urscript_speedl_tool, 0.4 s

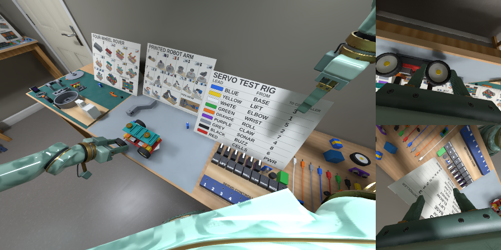R 336 228 262, 0 100 0, -81 0 -59, 71. L -300 489 277, 35 70 62, -87 0 49, 57. Base. Camera 535, 0 78 62, 100 0 0

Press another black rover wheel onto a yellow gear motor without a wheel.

speedl(in_tool([0.000, 0.000, 0.000, 0.00, 0.00, 0.00]), a=5) # right
rq_move(90) # right
speedl(in_tool([-0.020, 0.001, 0.017, 0.00, 0.00, 0.00]), a=5) # left
rq_move(143) # left
set_base([0.000, 0.000, 0.002])
